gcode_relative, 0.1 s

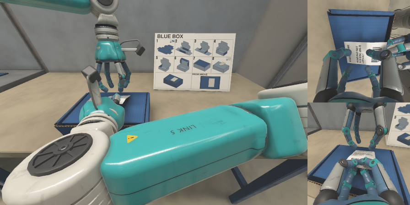R 398 126 915, 93 26 -27, -2 -70 -72, 0, tips 0 -7 122, 7 0 121, 0 4 123, -6 0 122. L 467 125 933, -20 0 -98, -70 -70 15, 50, tips 0 32 123, 31 0 123, 0 -32 123, -32 0 123. Base. Head 0 36. Camera 164 0 1088, 81 0 -59, 0 -100 0

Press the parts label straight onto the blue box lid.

T1 G91 G1 X-0.2 Y0.2 Z-1.9 A0.0 B1.8 C0.0 S0.0
T2 G91 G1 X-1.0 Y0.3 Z-2.6 A0.0 B0.5 C0.0 S50.2
